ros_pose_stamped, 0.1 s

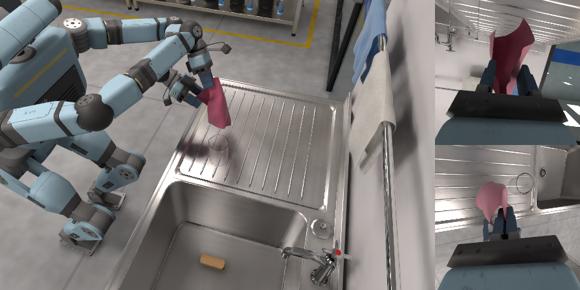R 665 151 1137, 43 -31 -85, 12 -91 39, 2. L 627 162 1049, 88 -6 -47, 7 100 0, 42. Camera 944 -663 1831, -19 62 -76, 96 29 0
right_pose: {position: {x: 0.6651, y: 0.1515, z: 1.1372}, orientation: {x: 0.956, y: 0.100, z: 0.207, w: 0.182}}
right_gripper: {position: 0.0020}
left_pose: {position: {x: 0.6269, y: 0.1619, z: 1.0492}, orientation: {x: 0.029, y: 0.857, z: -0.020, w: 0.514}}
left_gripper: {position: 0.0418}

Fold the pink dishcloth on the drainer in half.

right_pose: {position: {x: 0.6648, y: 0.1517, z: 1.1374}, orientation: {x: 0.956, y: 0.099, z: 0.207, w: 0.182}}
right_gripper: {position: 0.0000}
left_pose: {position: {x: 0.6288, y: 0.1620, z: 1.0475}, orientation: {x: 0.030, y: 0.857, z: -0.020, w: 0.515}}
